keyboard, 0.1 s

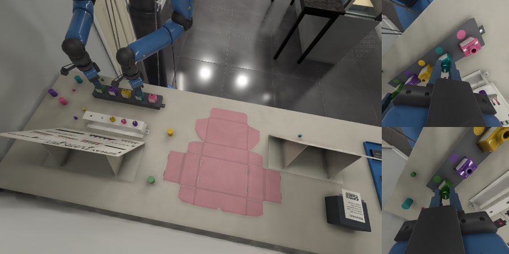R -439 739 593, 0 100 0, 64 0 -76, 22. L -226 739 554, 0 100 1, 55 0 -84, 22. Base. Camera 827, 5 90 44, 100 -6 0

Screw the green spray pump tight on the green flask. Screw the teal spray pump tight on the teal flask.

R> x10 L> r1 x9
